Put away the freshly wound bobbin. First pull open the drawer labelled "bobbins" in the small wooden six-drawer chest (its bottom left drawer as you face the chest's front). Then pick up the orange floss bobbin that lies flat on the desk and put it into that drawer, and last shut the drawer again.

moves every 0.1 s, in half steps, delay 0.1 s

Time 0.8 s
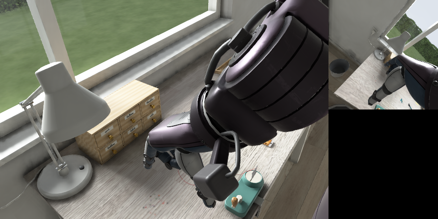C535 R500566310497600495422500563061t513490603i513589604m505538570r491533564l482533566e560509349

Rm500498494l500499486
Rt500501500i500499500m500499496r500500495l500501495
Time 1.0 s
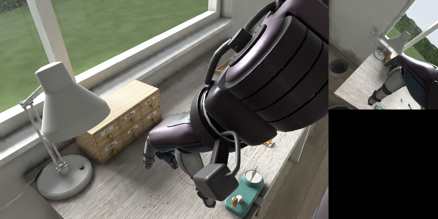C535 R500566310497600495422500563061t513489603i513589604m505537566r491533559l482532552e560509349

R496510510496504502500t500504501i500497501
R493524528490510504500t500510503i500490503m500500497r500500498l501500498
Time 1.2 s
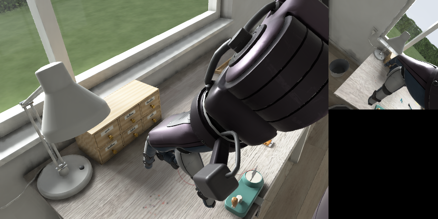C535 R499566311496600495423500564058t513491604i513587604m505536563r491533556l482533551e560509350

R487542548482518506500i500492502r500500499
R483556564476524508500t500503501i500497501m500501500
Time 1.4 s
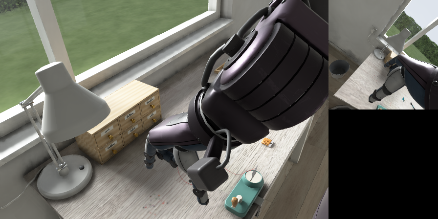C535 R498570315493599489427502568049t513497605i513581606m505536562r491533556l482533550e560510354

R481564572474526510500t500501500i499500500
R483568574474526512500t500510501i500493501m500500499r500501498l500501499
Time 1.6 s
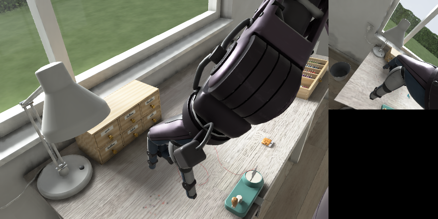C535 R496577322489598481433506574049t513497605i513580606m505537562r491533556l482532550e560511361

R483570574474528512500t500501498i500500498m500499500r500501500l500501500e501518558
R483570574474528512500t500499497i500501498m500499500e499520556
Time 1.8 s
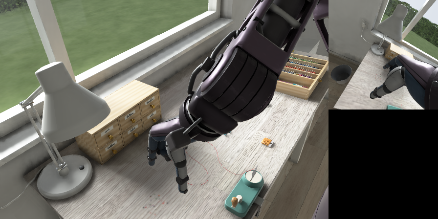C535 R494583329482595474439510579040t513503606i513575607m505536562r491534555l482533549e560513367

R481570576474528512500t500497494i500504495m500500501r500500501l500500501e497524556
R481568574474528510500t500503499i500497500
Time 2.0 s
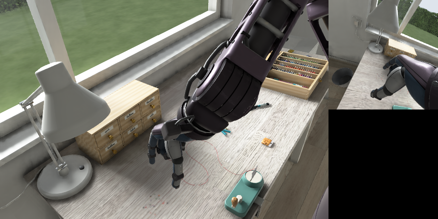C535 R493589335477592469445514582044t513500604i513579605m505536562r492534555l482533550e560514370

R479570574476530510500t500516500i500484501m500500498r500500498l500500499
R477570574478530510500t500502497i500496494m500501500r500500499l500499500e481564576
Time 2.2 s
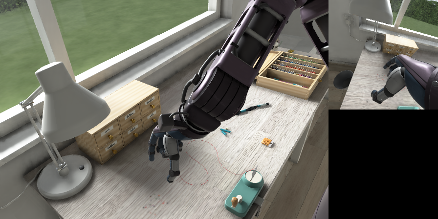C535 R490597344469587462454521586039t513504603i513575605m505536562r492534555l482533550e558519378

R475572574480532512500t500500493i500501493r501500500e478578584
R469572579480534512500i500507493m500500501r500500501l500500501
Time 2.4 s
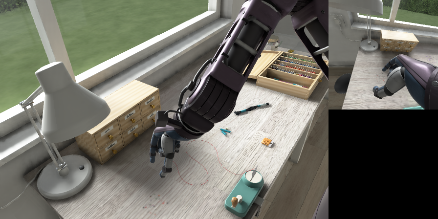C535 R487604351462583460463526589035t513507600i513571600m505537562r492534555l482532550e556527387

R465570577484536510500t499500493i499501493e481578562
R463570573486536508500t500503494i500497494e481598564
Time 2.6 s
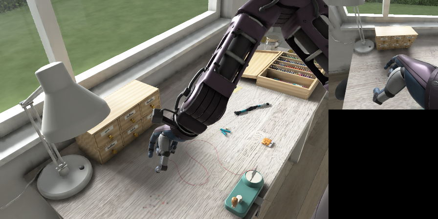C535 R484611359454579460473531591037t513505596i513574597m505537562r492534555l482533550e555534393

R459568571488538508500t500505495i500495494e483616564
R455566573490540508500t500505497i500497499e485612550
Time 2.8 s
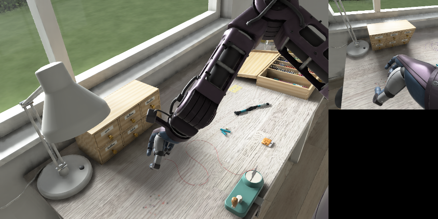C535 R480618367447576462484534592033t513508592i513571593m505536562r492534555l482533550e553546400

R453564571492540508500t500510499i501490498m500500498r500500499l501500498e481594528
R451562569494540506500t500503499i500496499m500501500r500499500l501500500
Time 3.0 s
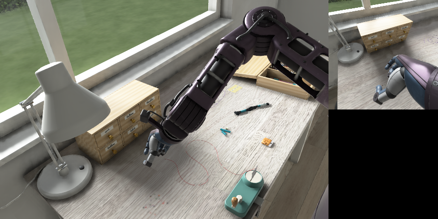C535 R475624375440573468495537593028t513512591i513568592m505536562r492534555l482533550e551555403

R447560565498540504500t501503499m500500501r500499500e472574501
R447558563500540502500t500501499i500498499m500500501r500500501e466578491
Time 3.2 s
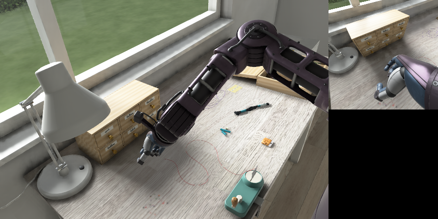C535 R470630382435572475508539592024t513514591i513565591m505537562r492533555l482533550e549562404

R445558561500540502500t500508498i501491498m500500498r500501498l500500499e460570479
R443554561500540502500t500502500i500498500m500500499r500501500l500500499e455554467
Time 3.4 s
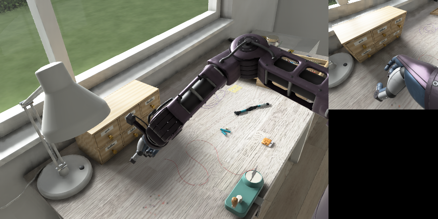C535 R465637389433572484520539590020t513516590i514562591m505537562r492534555l482533550e545570402

R443552557502540502500t501507499i501493499m500500499r500500499
R445550555502540502500t501500501i500500502m500500501r500500501l500500501
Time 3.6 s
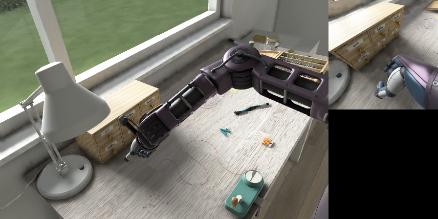C535 R459642396431572493532539586017t513519590i514560590m505537561r492534555l482533549e540575398

R453542547502534500500t501501501i500499501m500500501
R463530535502526500500t500502500i500496500m500500499r500500499l500500499
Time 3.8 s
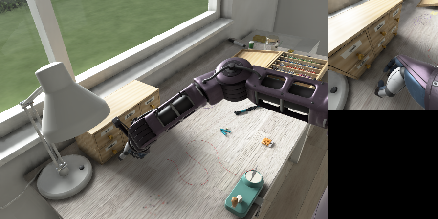C535 R454647402431572502543539582015t514520590i514558591m505537562r492534555l482533550e536581393

R476516520502516502500t500507498i501492497m500500497r500500497l500500498
R488506508t500499500i500501500m500500501r500500501l501500500
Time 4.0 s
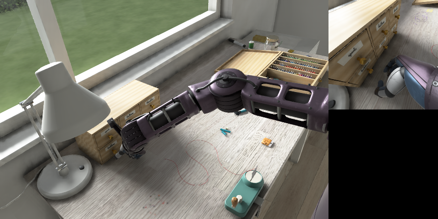C535 R452650405431572507548538579011t514522590i515555591m505537560r492534554l482533549e533584390

Rt500498501m500500502r500500501l500500501
Rt500496501m500500502
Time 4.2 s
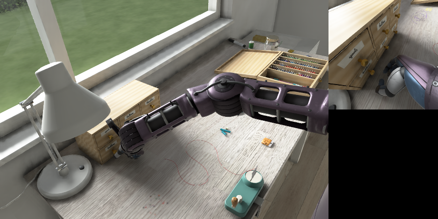C535 R451650405430571508548538579012t514522590i514557591m505537562r492534555l482533550e533585389

Rm500500501
hold
hold
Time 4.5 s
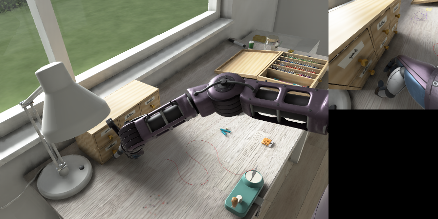C535 R451650405430571508548538579015t514520590i514559591m505537562r492534555l482533550e533585389

hold
hold
R500498496
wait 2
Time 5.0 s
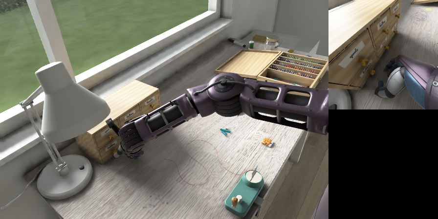C535 R451650405430571508548538579015t514520590i514559591m505537562r492534555l482533550e533585389

hold
R490504504502502504500
R478512510506504508500
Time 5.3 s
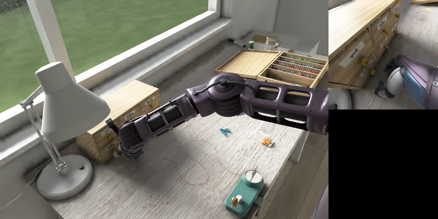C535 R451650405430571508548538579015t514520590i514559591m505537562r492534555l482533550e533585389

R472516515506504510500
R470514519506504510500t501505500i501495500e487540468
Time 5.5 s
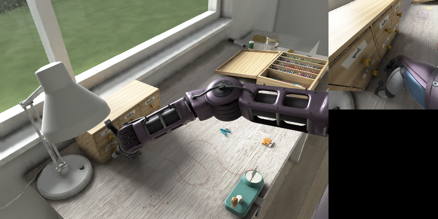C535 R448651407428568511548538579015t514520590i514559591m505537562r492534555l482533550e531588386

R474508516e485538466
R480506512t500502500i500499500e487528466
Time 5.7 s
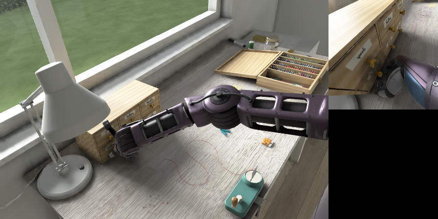C535 R445652409426567512548538579012t514522590i515557591m505537562r492534555l482533550e530590384

R490502508t500502499i500498499m500500499r500500499l500500499e492514480
Rt500501500i500499500m499500500r500500501l501500500
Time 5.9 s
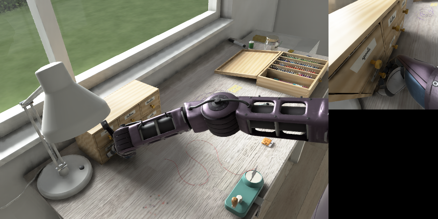C535 R443653410426566512548538579009t515524590i515556591m505537562r492534555l482533550e529594380

Rt500499500i500497500m500500499r499500500
Rt500502501i500496501m500500501r500500501
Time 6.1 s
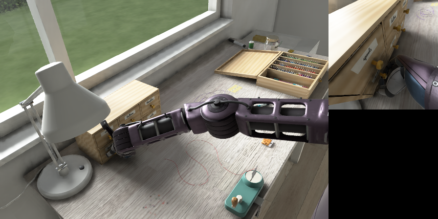C535 R443653410426566512548538579008t515525590i515554591m505536562r492534555l482533550e529594380

Rt500503500
Rt500504500m500500501
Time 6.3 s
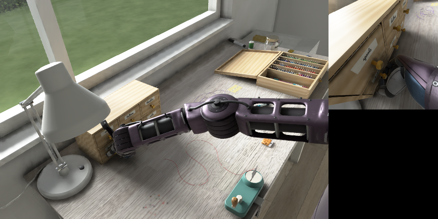C535 R443653410426566513548538579006t515526591i515552592m505536562r492534555l482533550e529594380

Rt500501499i500498499
Rt500502499i501496498m500500498r500500498l500500498
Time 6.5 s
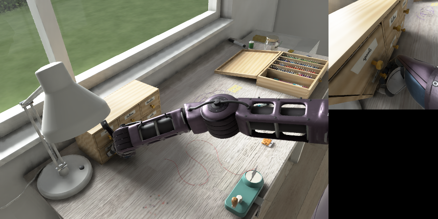C535 R443653410426566513548538579004t515528590i515551592m505536563r492534556l483533550e529594380

Ri501495498m500500497
Ri500497499r500500497
R502498496m500500497l500500498e504508502
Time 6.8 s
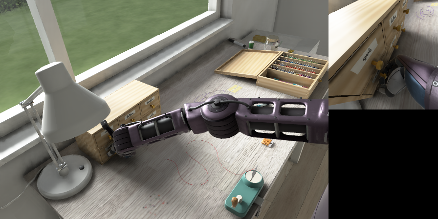C535 R443653411426566513548538579002t515528590i515549591m505536560r492534554l482533548e529594380

R504498494r500500498e506508506
R514500488498498496500i500498499m500500498r500501498e510506518
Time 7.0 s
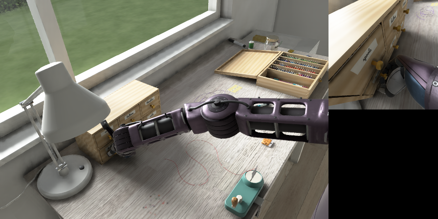C535 R444653410426566512548538579002t515529590i515549591m505536559r492534553l482533547e529595381

R522498482496496492500t500501500i500497499l500501499
R539498467492494486500
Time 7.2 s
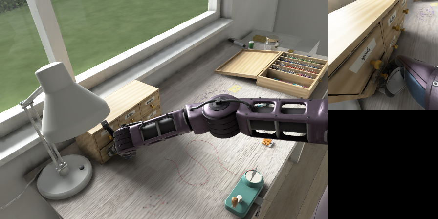C535 R445653409427568511548538579002t515529590i515549591m505536558r492534551l482533547e531594383

R551496457488492480500
R559496451486490476500i500498500
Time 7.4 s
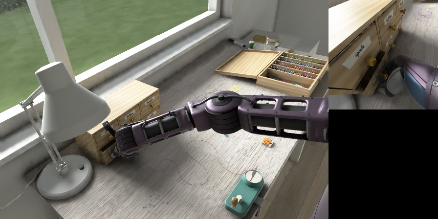C535 R449653406430571508548538579001t515529590i515549591m505536558r492535551l482534546e534593388

R559498449486490476500i500499500m500500501r500500501l500500501e523478536
R549498457488492480500t500499500e510470524
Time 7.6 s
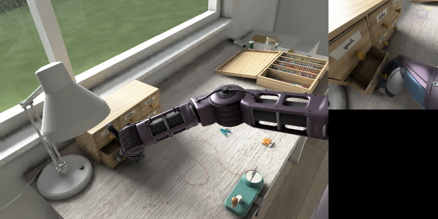C535 R455653401436577502548539579001t515529590i515549592m505536558r492535551l482534546e536592392

R537498467492494484500e504468514
R522498482t500497500i500501499m500500502r500500501e500476506
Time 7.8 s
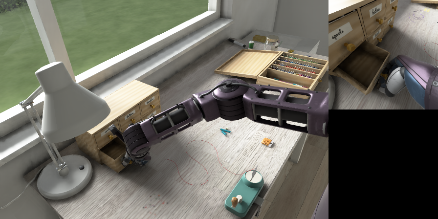C535 R460653397441580497549539578002t515529590i515549592m505536558r492535552l482534547e537588394

R510498490t499494501i499506500r500500502l500500501e496482500
R506496492t499492501i499509500m500500502e498484500
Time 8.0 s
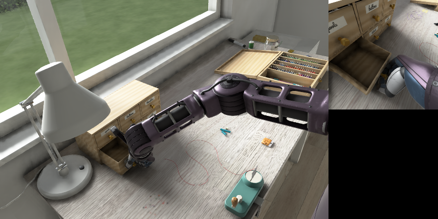C535 R462653395443582496549538578003t515527590i515550592m505536559r492535552l482534547e537586394

R510494490i499508500m500500502l500500501e502484504
R522486490m500500502r500500502l500500501e510472514
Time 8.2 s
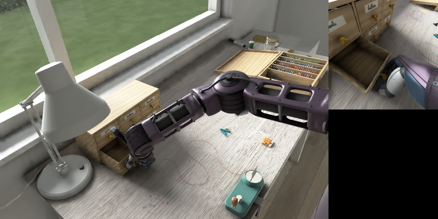C535 R463653394443582496549538578011t514522591i514556592m505536560r492534554l482534548e537585394

R538482491498498498500t500497500i500503500e514462522
R552482509498494496500e531456535
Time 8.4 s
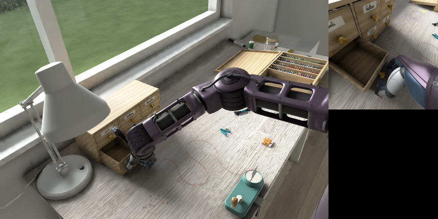C535 R465652393443582496549538579015t514520591i514559592m505536561r492534554l482534548e539581396

R561488531496490492500i500502500r500499501l501499502
R555492539496490492500
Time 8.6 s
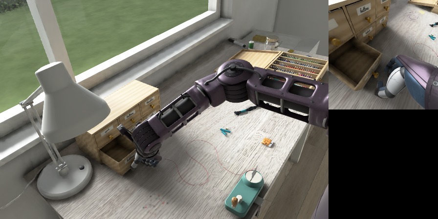C535 R471650395444583494547538579017t514519591i514560592m505536562r492534555l482534549e543577401

R539496531
R520496516498496498500
